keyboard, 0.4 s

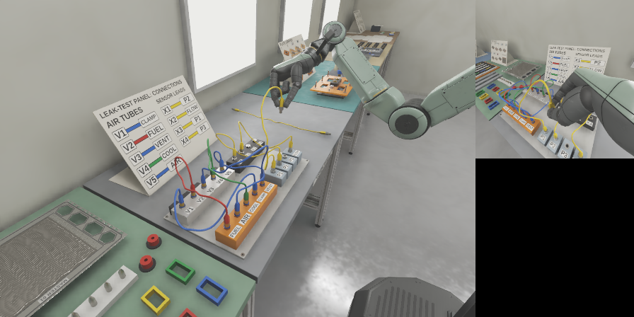R 130 295 766, -17 76 -63, -96 1 27, 0, tips 19 43 148, 22 68 150, 8 54 76, -14 52 68. Base. Camera 1410, -1 55 84, 100 2 0

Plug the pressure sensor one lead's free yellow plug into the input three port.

> a37 f44 w76 k1 e5 l1
